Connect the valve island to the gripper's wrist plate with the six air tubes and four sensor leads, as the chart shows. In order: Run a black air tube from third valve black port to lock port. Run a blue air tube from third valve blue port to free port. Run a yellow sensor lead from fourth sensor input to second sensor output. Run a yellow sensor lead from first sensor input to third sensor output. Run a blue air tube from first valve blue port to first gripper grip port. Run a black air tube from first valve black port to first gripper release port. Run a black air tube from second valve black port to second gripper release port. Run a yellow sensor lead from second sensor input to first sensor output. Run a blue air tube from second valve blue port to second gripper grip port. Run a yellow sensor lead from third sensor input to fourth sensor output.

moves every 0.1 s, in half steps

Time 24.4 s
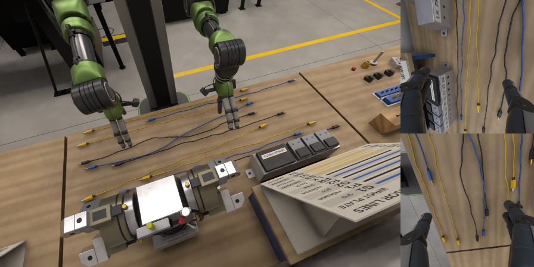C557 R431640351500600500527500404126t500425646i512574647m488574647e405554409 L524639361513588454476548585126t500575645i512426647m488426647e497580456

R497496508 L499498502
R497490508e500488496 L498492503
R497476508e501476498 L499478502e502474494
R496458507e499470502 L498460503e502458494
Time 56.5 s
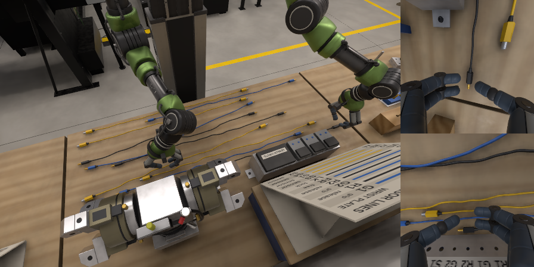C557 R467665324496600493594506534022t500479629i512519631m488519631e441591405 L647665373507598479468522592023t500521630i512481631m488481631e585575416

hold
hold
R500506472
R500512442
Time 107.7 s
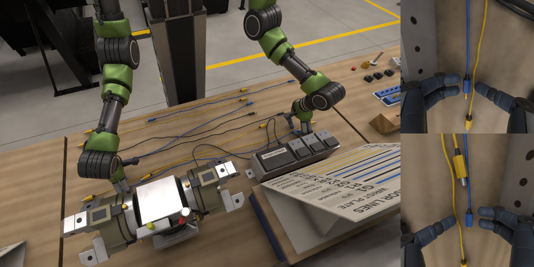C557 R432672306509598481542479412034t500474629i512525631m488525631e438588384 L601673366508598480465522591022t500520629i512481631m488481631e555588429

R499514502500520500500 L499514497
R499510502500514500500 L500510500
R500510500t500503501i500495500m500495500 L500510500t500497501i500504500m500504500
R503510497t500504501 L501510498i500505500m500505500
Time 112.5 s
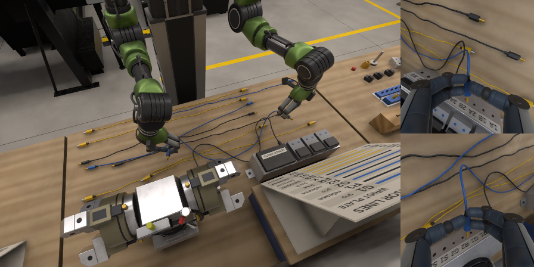C557 R474650331531595505594468510001t500490627i512508631m488510631e438591410 L583650369472594482579533552002t500510627i512491631m488490631e543591447

R593558473502440494500 L496558437496564505500
R580566468502450494500 L500566436497554503500
R561566467501464496500 L504564444497538501500
R538554472500478496500 L505552459497522501500
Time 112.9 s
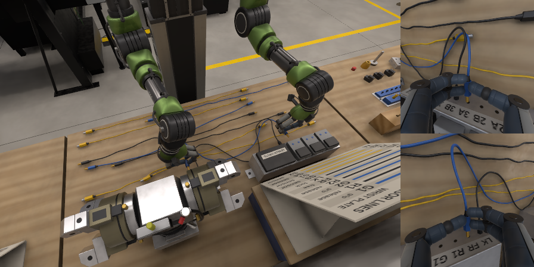C557 R488661325531594516587465535001t500490627i512508631m488510631e444590399 L583662358466594491590535526002t500510627i512491631m488490631e548590437

R520538480 L503536474
R509520488498496499500 L500520487498504499500
R504510495 L500510496
L501504498
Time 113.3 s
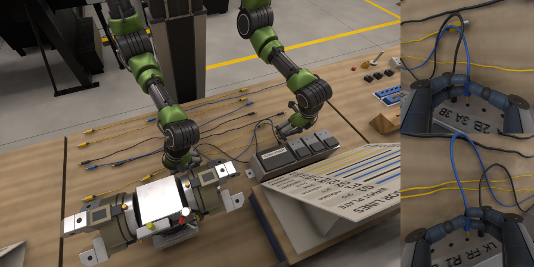C557 R490665323531594516586465538001t500490627i512508631m488510631e447589395 L583665356465593492591536523002t500510627i512491631m488490631e549589433

R501500498 L501500496
R501500496 L501500496t500492496i500511492m500512491
Rt500509496i500489491 L501498496
hold
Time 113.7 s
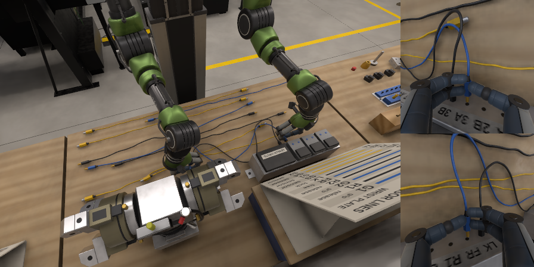C557 R490666322531594516586465538001t500490628i512508631m488510631e447589394 L584666355466594491591535523002t500510627i512491631m488490631e550589432

hold
hold
hold
hold
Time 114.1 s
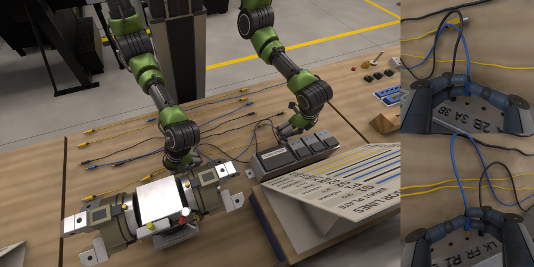C557 R490666322531594516586465538001t500490628i512508631m488510631e447589394 L584666355466594491591535523002t500510627i512491631m488490631e550589432

R499498497503502499500 L498498499504498501500
R500496496 L499496497506498502500
R500496494502502501500t500508497i500488491m500488491 L500496496506498502500
R500498496502502501500 L500498496
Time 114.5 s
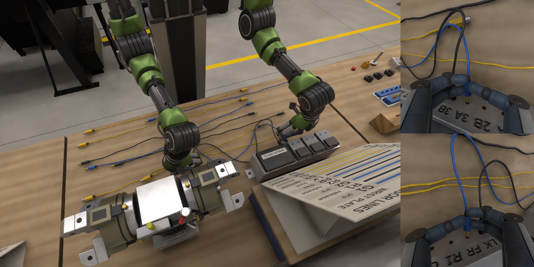C557 R490665321531593517586465537002t500490628i512508631m488510631e448589393 L584665354465593494590536525002t500510627i512491631m488490631e551589430

R502498494 L502498494
R503498493 L503498493
R503498491 L503498493
R502500490 L503498493
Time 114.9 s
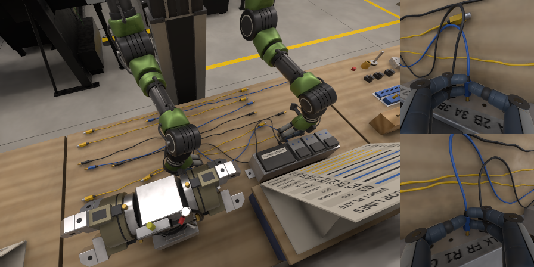C557 R491665320531593518586464536002t500490628i512508631m488510631e448589391 L584665353465593494590536525002t500510628i512491631m488490631e551588428

L502498494
R500498496
L500498496
Lt500492497i500512491
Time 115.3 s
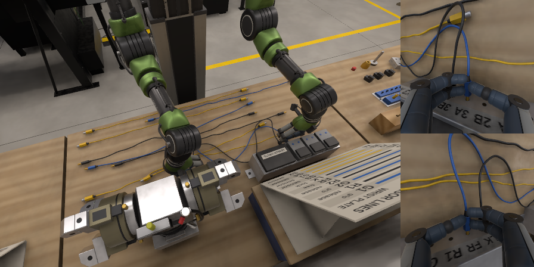C557 R491665319531593518586464536002t500490628i512508631m488510631e449588390 L584665353465593494590536525002t500510628i512491631m488490631e552588427

hold
hold
R505498487t500511494i500487489m500486489 L505496487t500490495i500513490m500514489
R508498478i500486489m500485489 L508496478t500489495m500515489
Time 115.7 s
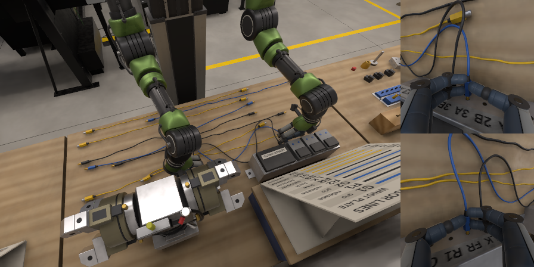C557 R491665319531593518586464536001t500490628i512508631m488510631e449588390 L585665352465593494590536525002t500510628i512492631m488490631e552588427

R509496469 L511496470
R509496469 L511496470
R509494471t500511495 L510494472i500514489
R507496475m500485488 L509494476m500515488
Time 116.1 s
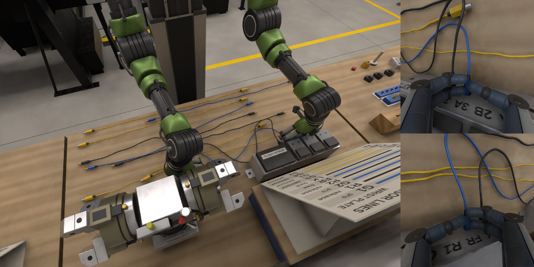C557 R492665316531593518586464536001t500490628i512508631m488510631e451587386 L586665350464593495590536525002t500510628i512491631m488491631e554587423

Lt500486490i500512493m500513492
Rt500514490i500488492m500487492
hold
hold
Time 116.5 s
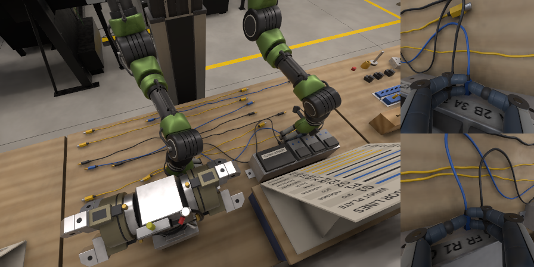C557 R492665316531593518586464536001t500491627i512508631m488510632e451587386 L586665350464593495590536525002t500510628i512491631m488491632e554587423

R504496489 L504498489
R501496498 L499498497
R499496502 L497498501
R498498506t500511493i500490494m500489494 L497498503t500489492i500510494m500510493
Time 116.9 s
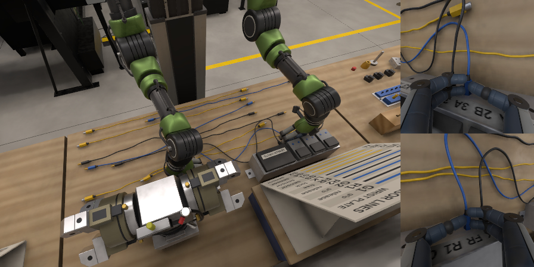C557 R492665316531593518586464536001t500491627i512508631m488510632e450588387 L586665350465593494590536525002t500510628i512491631m488491632e553587424

R499498504t500504498i500496498m500496498 Lt500496498i500504498m500504498
Rt500499500i500501500m500501500 Lt500501500i500499500m500499500
R499498502t500498500i500502500m500502500 Lt500502500i500498500m500498500
R499496502t500496500i500504500m500504500 Lt500504500i500496500m500496500
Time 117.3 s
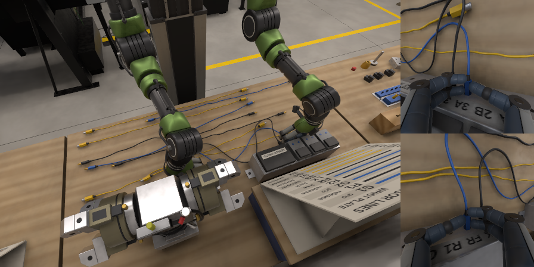C557 R492665316531593517586464536004t500489628i512509631m488512632e450588388 L585665350465593494590536525005t500512628i512490631m488489632e553588425

R499488504t500495500i500505500m500504500 L497488501t500504500i500495500m500495500
R495478507i500506500m500504500 L497478508501498498500t500505501i500495500m500495500
R486472514500508500500t500493501i500509499m500507499 L501470520501490498500t500508501i500492500m500492499
R476470519497516501500 L506470534501482498500t500506501m500494499
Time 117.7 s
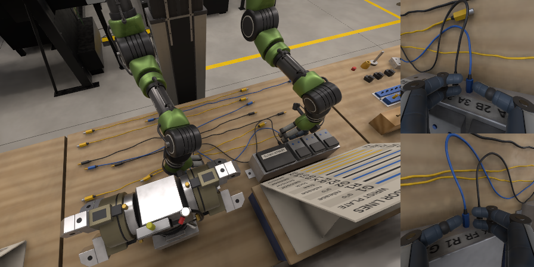C557 R491662318532593516587465534017t500483628i512517631m488517631e449588390 L586662351466594493589535528019t500518629i512483631m488482631e552588427

R465470519497528503500 L517470540501470498500
R458472514499536504500t500498501i500502500 L526472539501460498500
R452476508499544504500 L535476537501450496500
R449480505499548504500t500499501 L540482536502444494500
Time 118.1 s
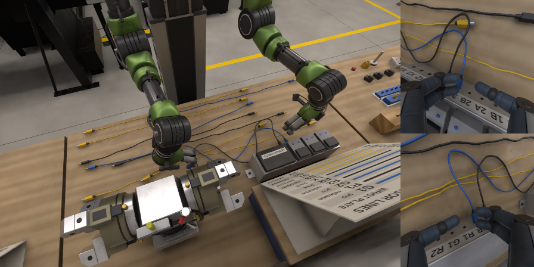C557 R483657320532594508593467514023t500480629i512520630m488520631e445590395 L591657358470594485580533550024t500521629i512480631m488480631e551589432

R445486503499550504500 L544486538504442495500
R445490503500552506500 L544490538504440495500
R445494503500552506500 L544494538504440495500
R446498501500554506500 L544498536504440495500
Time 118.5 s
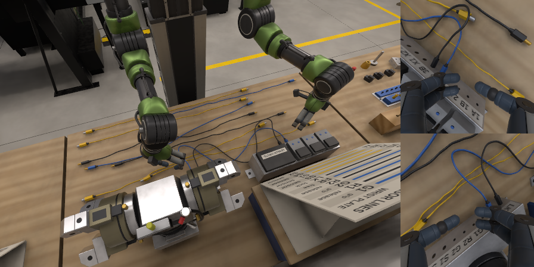C557 R474655320530595497594470484024t500479630i512520630m488520631e443590399 L599656364480595477558530576024t500521629i512480631m488480631e551590434

R447502499500554506500 L545502534503440497500
R448506498500552504500 L545504534503440497500
R448508498502552505500 L546508532505440498500
R448512498502552505500 L546512530506440496500
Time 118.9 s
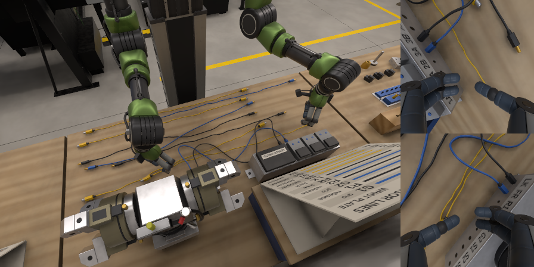C557 R465657319525596488585473455024t500479630i512520630m488520631e441590400 L607657370491596474526527592024t500521629i512480631m488480631e553589435

R448516496502552505500 L546516530505440498500
R448520496502552507500 L546520530505440498500
R448526496502552505500 L546526532507440498500
R450532496502552505500 L545532529507442498500
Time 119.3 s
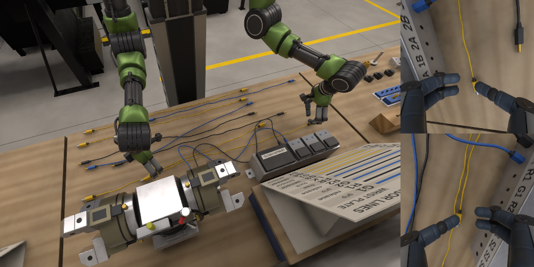C557 R455661318517597483567476430024t500479630i512520630m488520631e441590399 L616661375502597476491524597024t500521629i512480631m488480631e556589433

R458534497503544503500 L538534525504450500500
R468532499501534503500 L527532519502462501500
R479524499501520503500 L519522513502476501500
R487514501501512503500 L509514510502486501500
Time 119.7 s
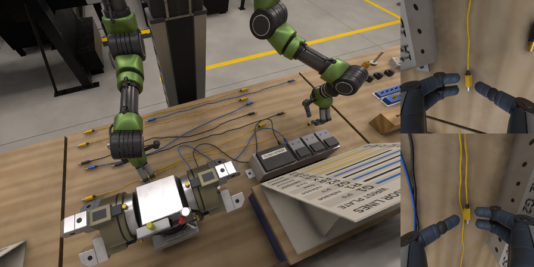C557 R450666317512598481552478418024t500479630i512520630m488520631e440590397 L621666378506598479470522593024t500521629i512480631m488480631e561587430

R493506502
R497502503500502500500
hold
hold
hold
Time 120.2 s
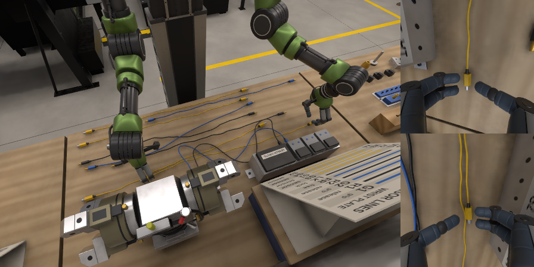C557 R449667317511598481551478417024t500479630i512520630m488520631e440590397 L621667378506598480468521592024t500521629i512480631m488480631e561587430

R501514496500502500500 L499514497500496500500
R505528493 L500528494500492500500
R508534490500504500500 L498534493500488500500
R507530492500504500500 L498532493498488499500
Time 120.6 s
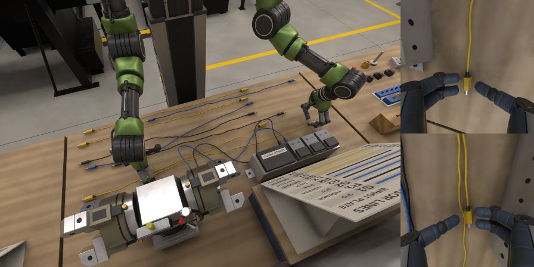C557 R450671316511598481550478416024t500479630i512520630m488520631e441590394 L621671377507598480465521591024t500521629i512480631m488480631e563586428

R504524495 L500524496
R501518498t500504500i500496500m500495500 L501516498t500496501i500505500m500505500
R499510497t500505500i500495500 L498510499500498500500t500496501
R501510498m500495500 L498510499i500506500m500506500
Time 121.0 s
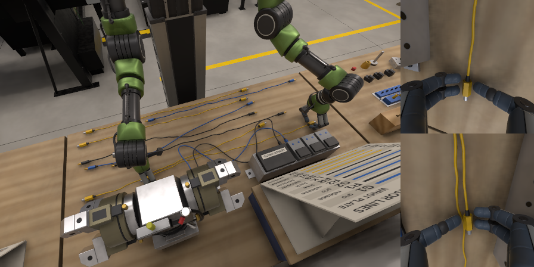C557 R451674315511598482549479415017t500483628i512518630m488517631e441589392 L621674377508598480462522590017t500516628i512483631m488483631e564586427

Rt500503501i500495500m500494499 Lt500497502i500506500m500506500
Rt500503501i500495500m500494499 Lt500497502i500506500m500506500
Rt500500502i500495500m500499500 Lt500503502i500506499m500500499
Rt500497502i500495500m500501500 Lt500502501i500501499m500502499
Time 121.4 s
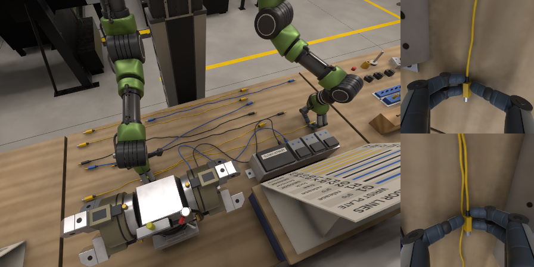C557 R451674315511598481549479415008t500487628i512512631m488514631e441589391 L621674376508598480461522590009t500513628i512489631m488486632e565586427

Ri500498500 Lt500499500i500502498m500504498
Rt500502500i500498499m500496499 Lt500498500
R499504502 Lm500503499
R499500502 L499502502
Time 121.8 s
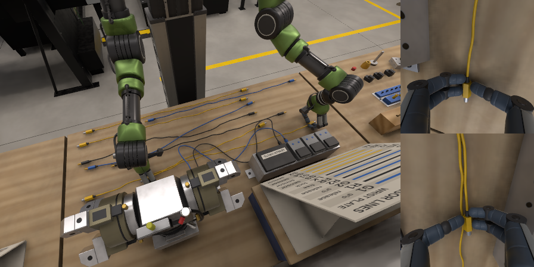C557 R451674315511598481549478415008t500487627i512511631m488514631e441589391 L621674376508598480461522590008t500513627i512489630m488487631e565586427

R499496502 L499498502
R499494502m500496498 L497494501
R499488504 L497488503
R499482504 L497482503
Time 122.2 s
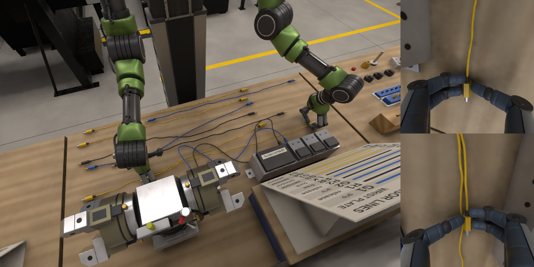C557 R451673315511598481549479415007t500487628i512511630m488512630e441589392 L621673376508598480461522590008t500513628i512489630m488487631e564586427

R498478506t500502499i500498499 L496478505t500498499
R498478506t500503499m500497499 L496478505t500498499i500502499m500502499
R499484504i500497499 L497484503t500497499
R499490502t500504498m500496498 L499488502i500503499m500503499
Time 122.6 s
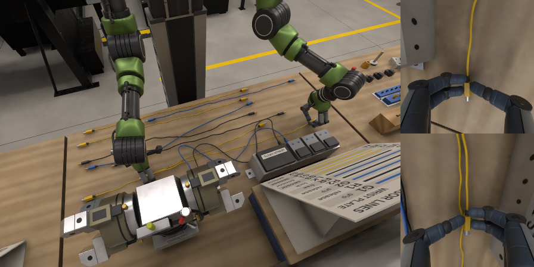C557 R451670315511598481549478416006t500488628i512510630m488512631e441590394 L621670377508598480461522590006t500512628i512490630m488488631e563587429

Rt500504498i500496498m500495498 Lt500497499
Rt500505498 Lt500496498i500504498m500504498
Rt500505497m500494497 Lt500495498i500505498m500505498
Rt500506497i500495497
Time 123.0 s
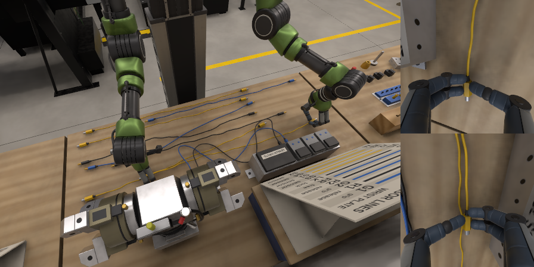C557 R451669315511598481549478415005t500488628i512510630m488512631e441590394 L621669377508598480461522590005t500511627i512490630m488488631e562587429

Rm500493497 Lt500495497i500506497m500506497
R498498506t500506497i500494497m500493496 L497496503t500494497m500507496
R494488515500496500500 L485488512500506500500i500507496
R488476527500490500500t500507496i500493496m500492495 L471476521500512500500t500493497m500508496
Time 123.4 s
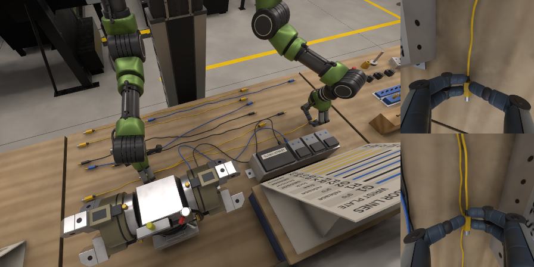C557 R451669316511598481549479416004t500489628i512510630m488512631e441590395 L621669377508598480462522590004t500511627i512491630m488488631e562587429

R481458540500480500500 L448460532500524500500
R476444549500468500500t500508496i500492496m500491495 L428444533500536500500t500493496i500508495
R474436548500458500500 L407434525501550498500t500492496i500509495m500509495
R475434540500450500500t500509496i500491495m500490494 L397432513500560496500
